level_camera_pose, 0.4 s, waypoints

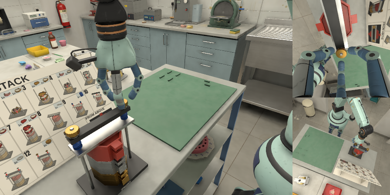R -74 240 383, 0 100 1, -7 -1 100, 38, tips 0 -27 146, 23 13 146, -24 14 147. Base. Camera 476, -3 53 84, 100 5 0
R481560346500600501493499600038t500500500i500500500m500500500 B500500500

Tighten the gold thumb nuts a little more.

R481563346500600500493500600038
